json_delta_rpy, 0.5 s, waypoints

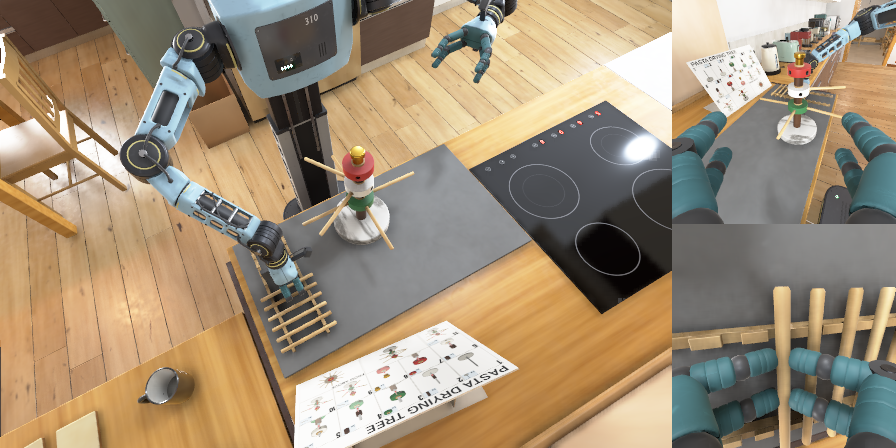R 527 -281 17, 28 0 -96, 96 1 28, 5, tips 19 -11 108, 19 10 108, -19 10 108, -19 -11 108. L 320 332 347, 41 -87 -27, -91 -42 -4, 100, tips 19 58 131, 19 -58 131, -19 -58 131, -19 58 131. Base. Camera 886 -229 939, -46 14 -88, 44 89 -9

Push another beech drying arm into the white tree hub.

{"right": {"position": {"x": 94.1, "y": 134.0, "z": 104.2}, "rotation": {"roll": 1.0, "pitch": 2.9, "yaw": 6.3}, "grip": 0.00, "thumb": {"thumb_x": 0.0, "thumb_y": 3.2, "thumb_z": -2.4}, "index": {"index_x": 0.0, "index_y": -6.4, "index_z": -4.4}, "middle": {"middle_x": 0.0, "middle_y": -6.4, "middle_z": -4.4}, "ring": {"ring_x": 0.0, "ring_y": 6.8, "ring_z": -4.7}}, "left": {"position": {"x": 0.4, "y": 0.6, "z": -0.3}, "thumb": {"thumb_x": -0.1, "thumb_y": 0.1, "thumb_z": 0.0}, "index": {"index_x": 0.0, "index_y": -0.2, "index_z": -0.1}, "middle": {"middle_x": 0.0, "middle_y": -0.3, "middle_z": -0.1}, "ring": {"ring_x": 0.0, "ring_y": 0.3, "ring_z": -0.1}}, "base": {"forward": -0.1, "left": 0.1, "turn_left": 0.0}}
